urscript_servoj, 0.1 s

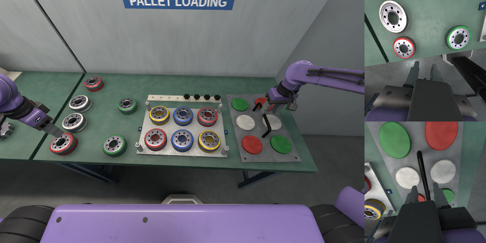R joints 135 49 19 91 -39 -71 34, 522 -405 118, 0 0 -100, 2 -100 0, 41. L joints 148 106 47 118 -42 -140 47, 369 469 193, 0 0 -100, -38 -92 0, 32. Torso joints 804. Base. Head 0 57. Camera 120 0 646, 54 0 -84, 0 -100 0
servoj([2.3619, 0.8615, 0.3342, 1.5892, -0.6756, -1.2365, 0.5866]) # right
rq_move(145) # right
servoj([2.5884, 1.8526, 0.8155, 2.0526, -0.7374, -2.4380, 0.8278]) # left
rq_move(170) # left
set_torso([0.804])
set_base([0.000, 0.000, 0.0000])
set_head([0.0007, 0.9991])

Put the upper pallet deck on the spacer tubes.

servoj([2.3078, 0.8478, 0.3299, 1.5885, -0.7119, -1.1691, 0.5875]) # right
servoj([2.5885, 1.8518, 0.8145, 2.0522, -0.7382, -2.4372, 0.8273]) # left
set_base([0.000, 0.000, -0.0004])
